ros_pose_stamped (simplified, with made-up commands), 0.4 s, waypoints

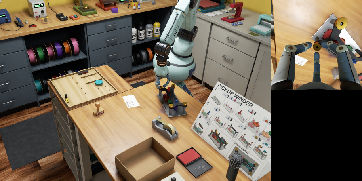R -18 -478 891, 1 0 -100, 81 -59 1, 31, tips 0 -23 146, 20 12 146, -20 11 146. Base. Camera 533 -1814 1824, -40 73 -56, 88 48 1
pose: {position: {x: -0.0181, y: -0.4778, z: 0.8913}, orientation: {x: 0.891, y: 0.454, z: 0.005, w: 0.002}}
gripper: {position: 0.0307}
thumb: {thumb_x: 0.0000, thumb_y: -0.0235, thumb_z: 0.1461}
index: {index_x: 0.0202, index_y: 0.0117, index_z: 0.1462}
middle: {middle_x: -0.0203, middle_y: 0.0113, middle_z: 0.1464}
base: {forward: 0.0000, left: 0.0000, turn_left: 0.000}

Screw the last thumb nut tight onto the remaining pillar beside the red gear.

pose: {position: {x: -0.0179, y: -0.4778, z: 0.8912}, orientation: {x: 0.612, y: 0.791, z: 0.005, w: 0.004}}
gripper: {position: 0.0305}
thumb: {thumb_x: 0.0000, thumb_y: -0.0227, thumb_z: 0.1461}
index: {index_x: 0.0203, index_y: 0.0117, index_z: 0.1462}
middle: {middle_x: -0.0204, middle_y: 0.0114, middle_z: 0.1463}
base: {forward: -0.0001, left: 0.0001, turn_left: 0.000}
